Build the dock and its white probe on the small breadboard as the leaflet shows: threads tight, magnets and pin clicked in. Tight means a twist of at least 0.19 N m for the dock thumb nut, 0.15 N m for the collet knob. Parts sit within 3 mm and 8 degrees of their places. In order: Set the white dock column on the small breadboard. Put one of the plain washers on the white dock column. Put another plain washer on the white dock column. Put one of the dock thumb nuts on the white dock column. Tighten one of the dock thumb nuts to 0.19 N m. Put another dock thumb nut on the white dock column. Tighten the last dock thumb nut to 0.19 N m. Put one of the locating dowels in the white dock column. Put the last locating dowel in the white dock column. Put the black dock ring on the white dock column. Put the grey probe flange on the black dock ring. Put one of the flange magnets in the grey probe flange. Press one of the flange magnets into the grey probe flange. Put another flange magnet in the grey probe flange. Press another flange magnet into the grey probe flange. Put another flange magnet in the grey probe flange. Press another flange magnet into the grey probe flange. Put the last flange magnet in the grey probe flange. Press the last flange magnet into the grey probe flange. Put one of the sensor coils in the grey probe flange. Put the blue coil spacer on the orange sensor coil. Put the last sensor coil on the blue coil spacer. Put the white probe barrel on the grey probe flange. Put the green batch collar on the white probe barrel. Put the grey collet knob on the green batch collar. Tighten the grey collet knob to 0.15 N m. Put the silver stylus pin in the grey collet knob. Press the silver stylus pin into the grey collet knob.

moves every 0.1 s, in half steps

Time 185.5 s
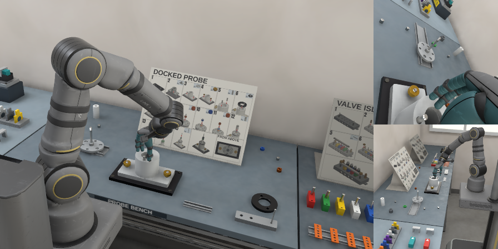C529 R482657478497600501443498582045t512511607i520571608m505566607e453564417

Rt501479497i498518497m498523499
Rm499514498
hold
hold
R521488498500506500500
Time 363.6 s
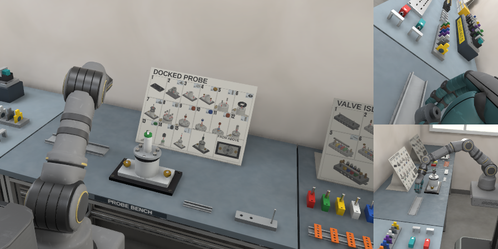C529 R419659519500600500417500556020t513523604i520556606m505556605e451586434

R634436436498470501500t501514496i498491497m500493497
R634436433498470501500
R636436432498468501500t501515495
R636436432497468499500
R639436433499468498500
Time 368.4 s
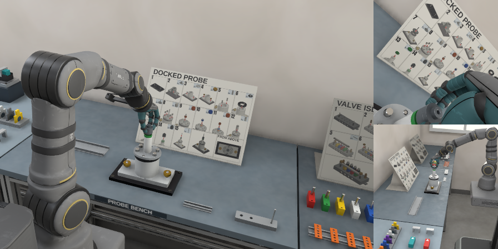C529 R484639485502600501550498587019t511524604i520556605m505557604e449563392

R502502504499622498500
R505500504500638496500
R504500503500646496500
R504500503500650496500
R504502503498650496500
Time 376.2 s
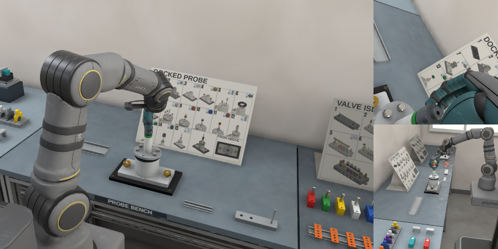C529 R484639486500600499486501599019t512523604i520554605m504555605e455564396

R501500502502600499500
R499500503502594499500
R500500504502592499500
R500500504500600500500
R502500504501610497500
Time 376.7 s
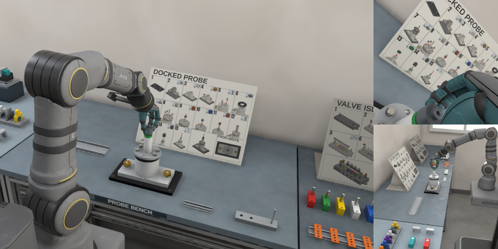C529 R484639486498600499556501583019t511523604i520554605m504555605e450563393

R504500503501624497500
R505500504500636496500
R505500504500646496500t504515496
R502500504498652496500
R502500504498654496500
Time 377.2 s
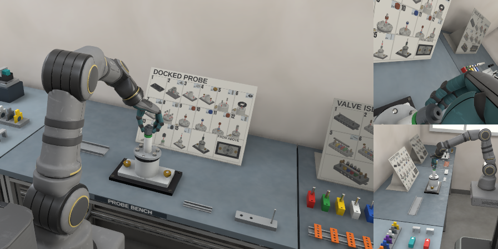C529 R484639486498600501600502509019t512523604i520554605m504555605e453567406

R501500502496654497500
R501500502496654497500
R501500502497654499500
R500500500497638499500
R500500500497594499500
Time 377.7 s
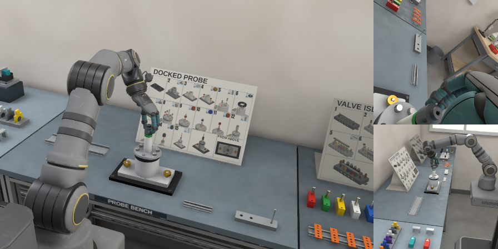C529 R484639486500600502567501426019t512523604i520554605m504555605e457580428

R500502500496550500500
hold
R500500500498506501500
hold
hold
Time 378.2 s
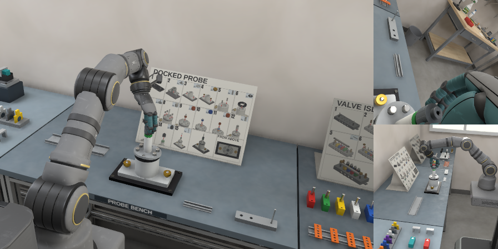C529 R484639486500600500540500409019t512523604i520554605m504555605e458585432

Rt502509498i499495499m500496499
Rt500502500i500499500m500499500
Rt500499500i500501500m500501500
Rt500499500i500501500m500501500
Rt500498500i500502500m500502500
Rt500497500i500502500m500502500
Rt500496500i500506500m500505500
hold
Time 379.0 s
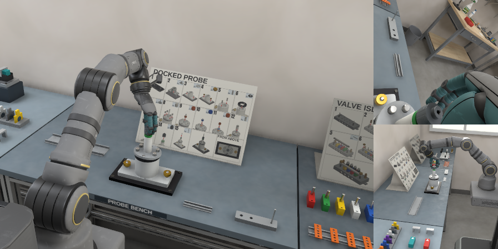C529 R484639486500600500540500409028t512519604i520559606m504559605e458585432

Rt501498500i500503500m501503500
hold
hold
hold
R500500500500490500500
R502500499500468500500
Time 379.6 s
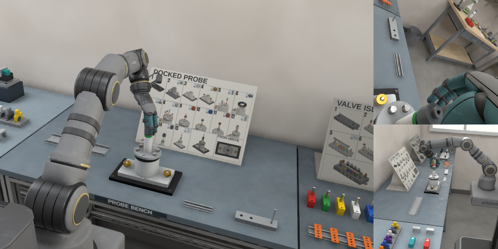C529 R484639486500600500542500409032t513517604i520562606m505562605e458585432

R500498500500436500500
R501498497500400500500
R501496497500372500500
R500496496500356500500
R501496497500348500500
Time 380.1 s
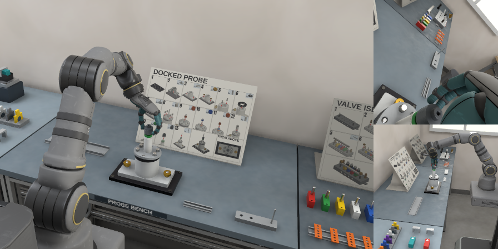C529 R484639486500600500587500450032t513517604i520562606m505562605e454574421

R501498497500346500500
R501498497500346500500
R501498497500346500500
R501498497502354499500
R501498497502370499500
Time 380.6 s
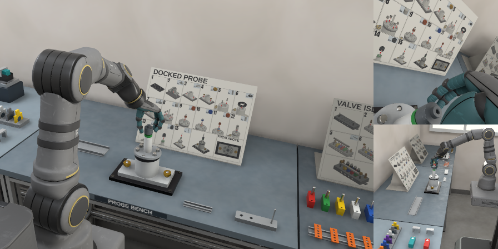C529 R484639485499600499587501549032t513517604i520562606m505562605e451564398

R502498499502386499500
R504496500502398499500
R505496502503404501500
R506498503503408501500
R506498503503408501500
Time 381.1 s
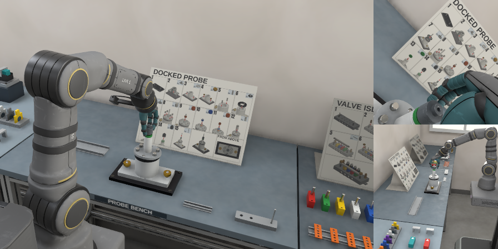C529 R484639485500600498528501596032t513517604i520562606m505562605e451563392

R506498506503394501500
R503498505501374502500
R503496505503356501500
R500496504504348503500e583536576
R499498503502344504500
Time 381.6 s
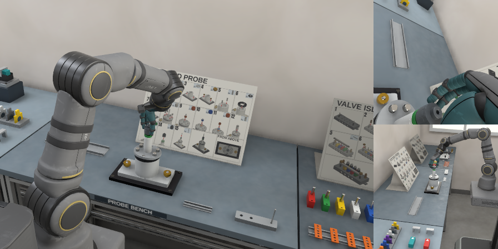C529 R484639486501600499455502589032t513517604i520562606m505562605e459566401

R501498502502344504500
R502500499499346503500
R504500498499346503500
R504502498498346501500
R502502499498350501500
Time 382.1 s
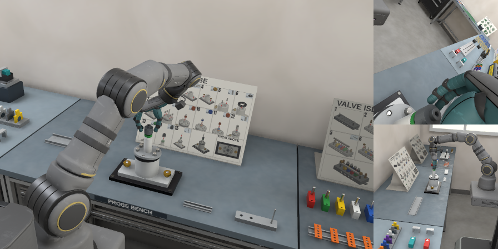C529 R484639486500600501400500496032t513517604i520562606m505562605e475580418

R502502499497384499500
R501500497497428499500
hold
hold
hold
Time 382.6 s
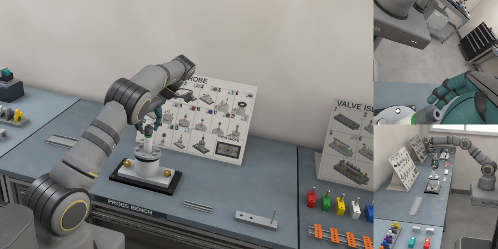C529 R484639485500600500410500456032t513517604i520562606m505562605e476589428

hold
Rt500502500i500497500m500498500
R501500502t500505500i500493500m500495500
Rt500505500m500495500
Rt500505500i500495500m500495500
Rt500501500m500499500
Rt500505499i499496499m500498499
Rt501512497i499493498m500495498
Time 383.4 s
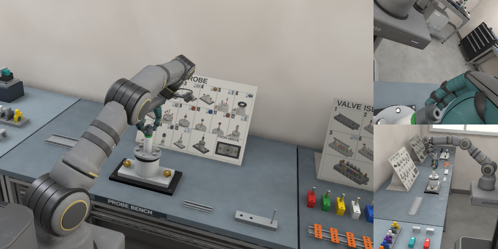C529 R484639486500600500410500456022t513521604i520555606m505557605e476589428

Rt501516495i499492497m500493497
hold
Rt501516495i498491497m499492497
R501498502500502500500t501515496
R501500502500520500500
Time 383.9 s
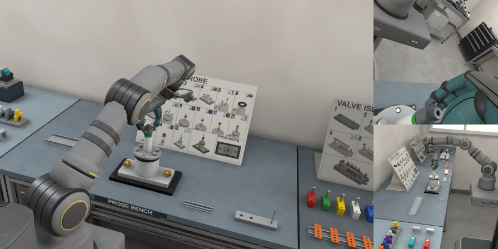C529 R484639486500600500410500457019t513523604i520554605m505556605e476589428

R501500502500546500500m500493498
R500502500500584500500
R500502500500616500500
R500502500500638500500
R501502502500650500500
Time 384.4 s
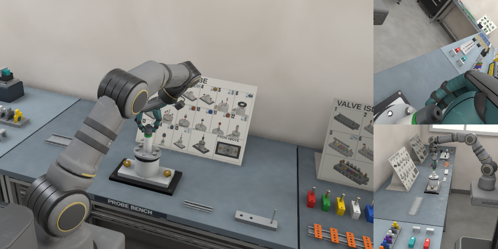C529 R484639486500600500400500508019t512523604i520554605m505555605e475580419

R503500501503652501500
R503500501503654501500
R503502501502654499500
R503502501500652500500
R503502501500642500500
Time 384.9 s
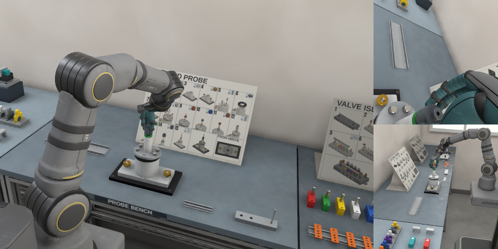C529 R484639486500600499455501589019t512523604i520554605m505555605e460566401

R504502500502626499500
R504502498502612499500
R502502499502602499500
R501500502502596499500
R499502503502594499500
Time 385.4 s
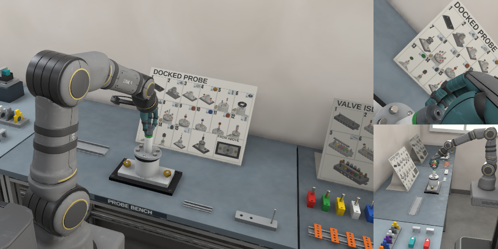C529 R484639486499600499537501593019t512523604i520554605m505556605e451563393

R499502503502598499500
R502502504502608499500
R504500503501620497500
R505500504500634496500
R505500504498644496500
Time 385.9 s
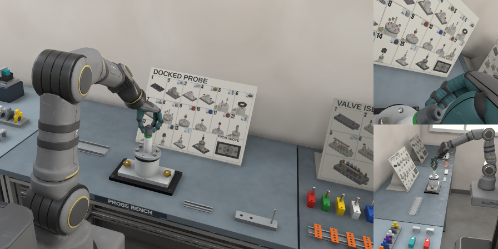C529 R484639486498600500591501542019t511523604i520554605m505556605e451564398

R504500503498652496500
R502500504499654498500t504516496
R501502502498656496500
R501502502497654499500
R500502500497654499500
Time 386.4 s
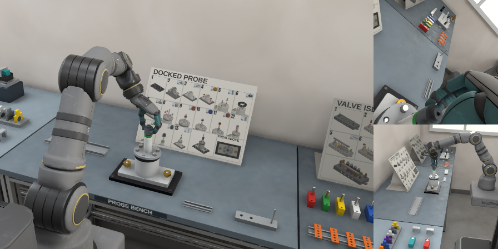C529 R484639486500600502583501444019t512523604i520554605m505556605e454574419

R498502501496644500500
R498502501496604500500t503514496i499492498
hold
Rt503513496
Rm500493498
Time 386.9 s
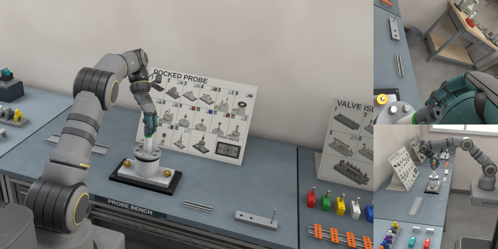C529 R484639486500600500541500409019t513523604i520554605m505556605e457585432

Rm500494498
hold
Rt501509498i499494499m500495499
Rt500503500i500498500m500499500
Rt500499500i500501500m500501500
Rt500499500m500501500
Rt500498500i500502500m500502500
Rt500497500i500502500m500502500
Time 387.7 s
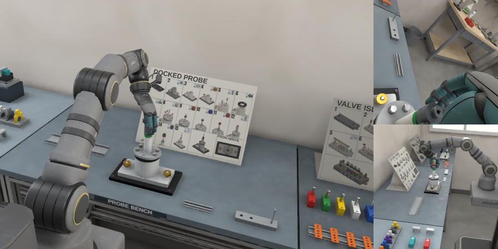C529 R484640486500600500541500409024t513521605i521557606m505558606e457585432

Rt500495500i499506500m500505500
Ri499506499
Ri499503500m500502500
Ri500501500
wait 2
R502498499500496500500
R502498499500474500500
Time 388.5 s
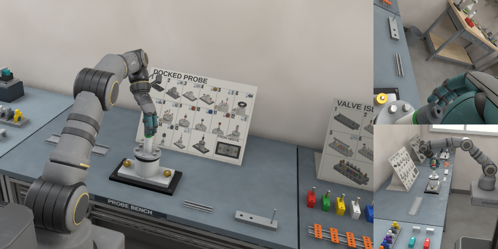C529 R484640486500600500541500409033t513517604i520563606m505562606e457585432

R502498499500444500500
R501500497500406500500
R499498498500376500500
R500498496500358500500
R498496496500350500500
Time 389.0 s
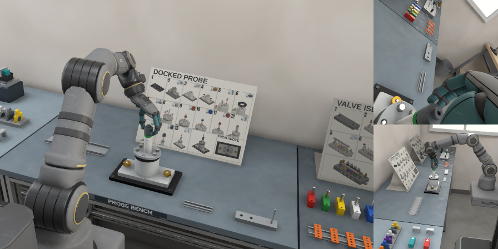C529 R484640486500600500585500447033t513517604i520563606m505562606e454575422

R501498497500348500500
R501498497502346499500
R501498497502346499500
R501498497502350499500
R501498497500366500500
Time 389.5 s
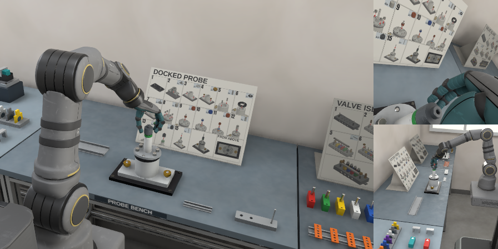C529 R484640486499600499589501545033t513517604i520563606m505562606e451565399

R502498499502382499500
R504498500502396499500
R505496502503404501500
R508498502503408501500
R507496505503408501500
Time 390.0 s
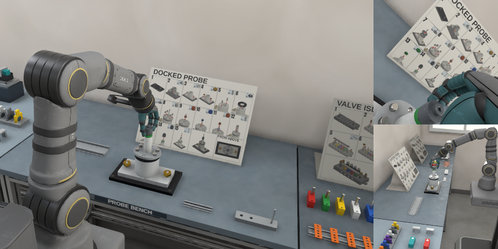C529 R483640485500600498536502593033t513517604i520563606m505562606e450563392

R505498504503396501500
R503498505503378501500
R503496505503360501500
R503496505503350501500
R502498504501346502500e587546583
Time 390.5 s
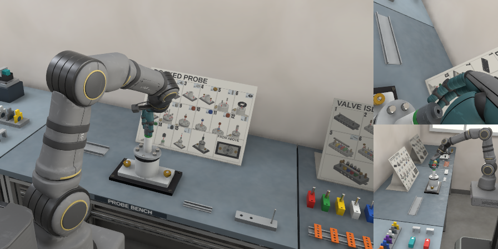C529 R484639486501600499459501591033t513517604i520563606m505562606e459566401

R500500500501344502500
R500500500499344503500
R502500499499344503500
R502500499498346501500
R501502497498348501500
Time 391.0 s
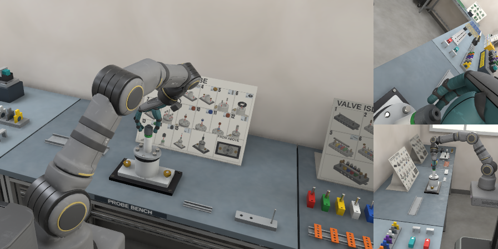C529 R484639486501600501402500520033t513517604i520563606m505562606e474579418

R501502497498376501500
R503502496497420499500
R504500498497462499500
hold
hold
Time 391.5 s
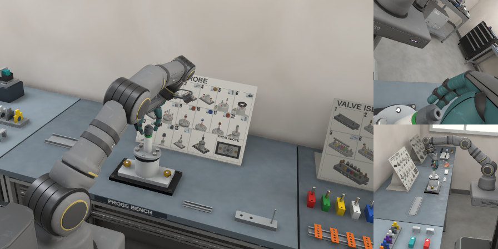C529 R484639486500600500410500457033t513517604i520563606m505562606e476589428

hold
R500500500t500501500i500498500m500499500
Rt500505500i500493500m500494500
hold
R498498501t500505500i500494500m500494500
Rt500504500
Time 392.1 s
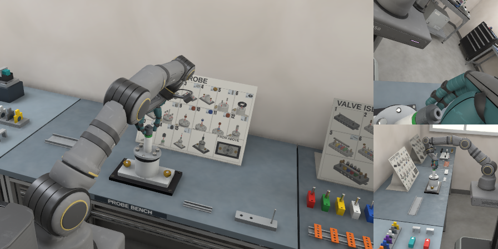C529 R484639486500600500410500456023t513521605i520555606m505556606e476589428

Rt500504499i500497499m500498499
Rt500510497i499495498m500496497
Rt501516495i499492497m500493496
hold
Rt501515496i499492498m500492498
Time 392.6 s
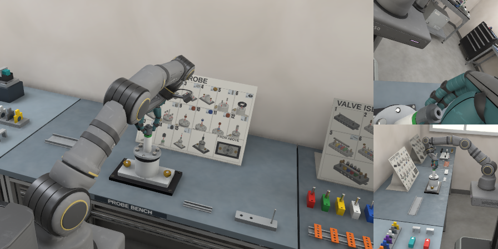C529 R484639486500600500410500456019t513523604i520554605m505555605e476589428

R501498502
R501498502500516500500
R501500502500540500500
R502500499500576500500
R502500499500610500500
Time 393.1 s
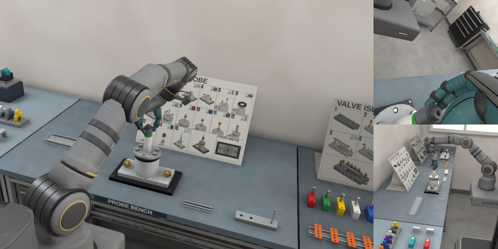C529 R484639486500600500404500471019t513522604i520554605m505555605e476586426

R502500499500634500500
R502500499501648502500
R500500500503652501500
R503500501503654501500t502514496i498493498m500494497
R503500501500654500500
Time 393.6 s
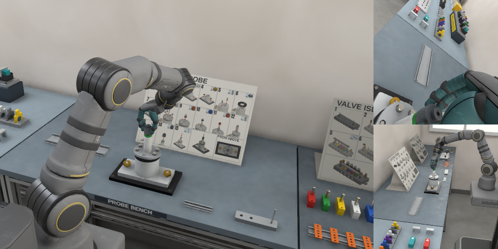C529 R484640486500600500427500569019t513522604i520554605m505555605e468571408

R504500498500654500500t502513496i499494498m500494498
R504500498500644500500t502515496i499493498
R502500499502628499500m499493498
R502500499502614499500
R501500502502602499500i499492498m500492497
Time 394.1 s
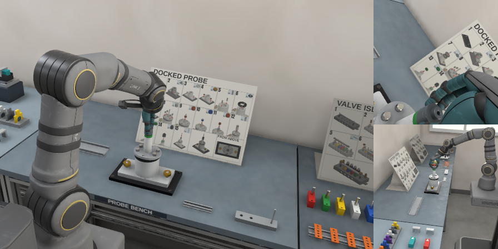C529 R484640486500600499510501600019t513523604i520554605m505556605e453564395

R501500502502596499500
R499500503502592499500
R499500503502594499500
R499500503499604498500
R502500504501614497500t503513497i498493498m499493498
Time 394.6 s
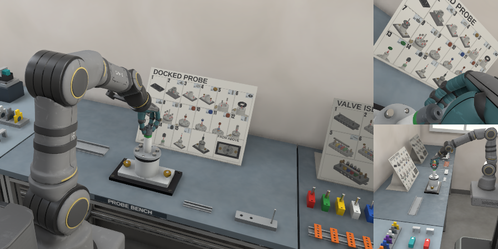C529 R483640485498600499568502574019t512523604i521554605m506556605e450563393

R503500505500630496500t503512497
R505500504500642496500
R502500504498650496500
R502500504498652496500
R501500502498654496500t502511497m500494498
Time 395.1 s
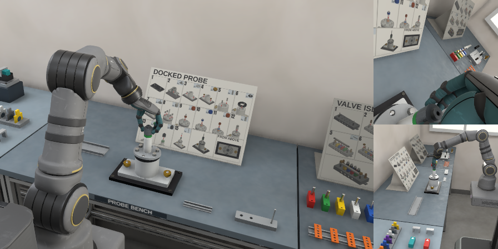C529 R484640486499600501599501488019t513523604i520554605m505555605e453568409

R501500502496654497500
R500500500497654499500i499494498
R498500501497650499500
R498500501497616499500
R498500501496572500500t502513497i499493498
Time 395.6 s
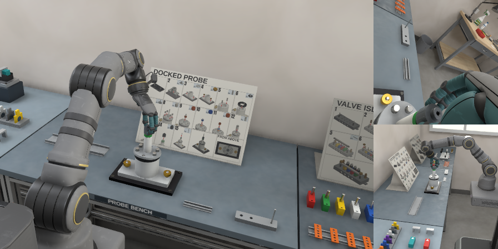C529 R484640486500600501553501415020t513523604i520554605m505555605e456582430

Rt502513496
Rm500493498
hold
Rt502513496
Rt502512497m500494498
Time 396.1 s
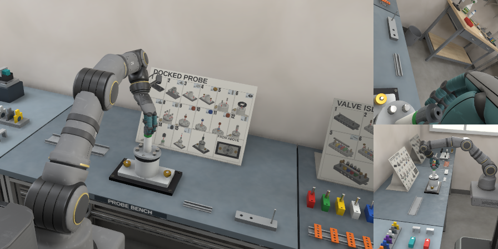C529 R484640486500600499541499409019t514523604i520554605m505555605e457585433

Rt501505499i499497499m500498499
Rt500499500i500501500m500501500
Rt500499500i500501500m500501500
Rt500498500i500502500m500502500
Rt500498500i500502500m500502500
R502500499t500496500i500505500m500505500
Ri500506500
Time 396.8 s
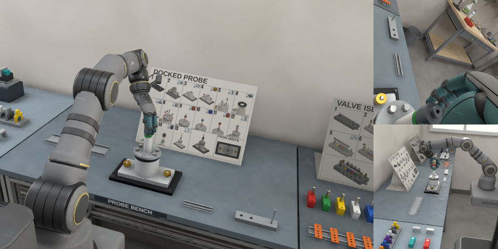C529 R484640486500600499541499409027t513520604i521559606m505559606e457585433

Rt499497500i499504500
hold
Rm501500500
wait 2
R500500500502480499500
R500500500502454499500
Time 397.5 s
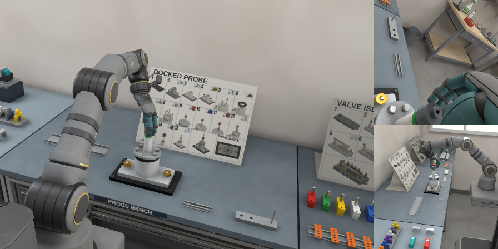C529 R484640486500600500542499409033t513517604i520563606m506562606e457585432

R499498498501416502500
R499496498500384500500
R501496497500362500500
R501496497500350500500
R501498497500348500500
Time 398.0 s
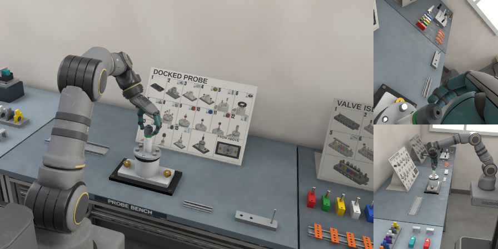C529 R484640486500600500591501459033t513517604i520563606m506562606e453573418

R500498496499346498500
R498498496499346498500
R498498496500348500500
R501498497500360500500
R502498499503378501500
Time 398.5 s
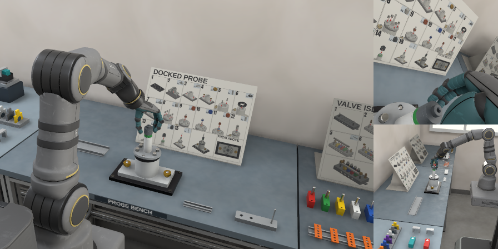C529 R483640485499600499587501549033t513517604i520563606m506562606e450564397

R504496500503394501500
R505496502503402501500
R506496503503406501500
R506498503502406499500
R506498503502402499500
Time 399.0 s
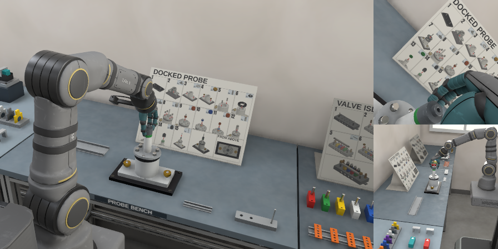C529 R483640485499600498534502594033t513517604i520563606m506562606e451563393

R502498504503386501500
R500498504503370501500
R500498504504356503500
R500498504504348503500
R501498502502346504500
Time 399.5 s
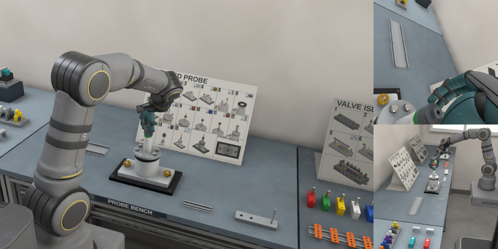C529 R484639485501600499448501585033t513517604i520563606m506562606e460567403

R500500500501344502500
R502500499501344502500
R501502497498344501500
R501502497498346501500
R501502497497360499500
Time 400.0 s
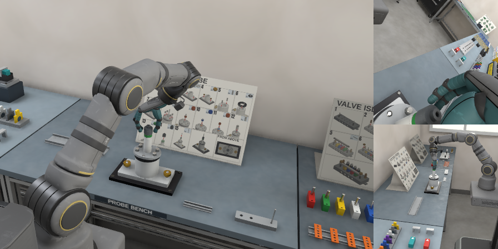C529 R484639486500600501400500498033t513517604i520563606m506562606e473580421

R500502500498402501500
hold
hold
hold
R500498500499498498500
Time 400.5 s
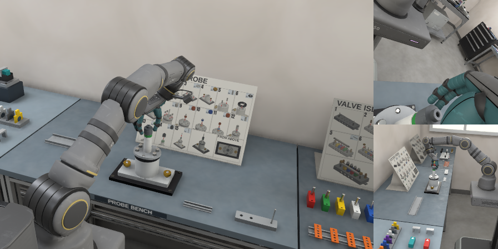C529 R484640485499600500410500457033t513517604i520563606m506562606e474588428

hold
hold
Rt500504501i500496500m500495500
R503498501t500505501i500494500m500494500
Rt500505500m500494500
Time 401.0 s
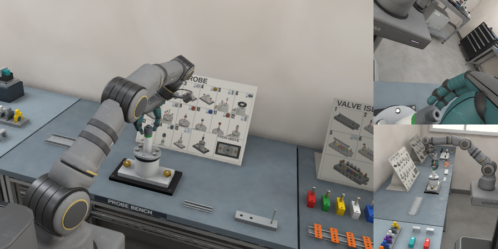C529 R483639486500600500410500456029t513518605i520561606m506560606e474588429

R501498502500504500500t500502499i500499499m500499499
R501500502500526500500t500506498i500498499m500498498
R501500502500554500500t501512497i500496499m499495498
R502500499500590500500t501514496i500495499m499494498
R502500499500620500500i499495499
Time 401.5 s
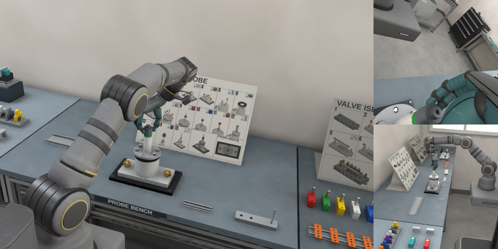C529 R484640486500600500403500477020t513523604i520556605m505556605e474585425

R502500499501640502500t501512497i499494499m500494498
R502500499501650502500t501513497i499493499m500493498
R502500499503654501500t502514496i499493498
R502500499502654499500
R502500499500654500500
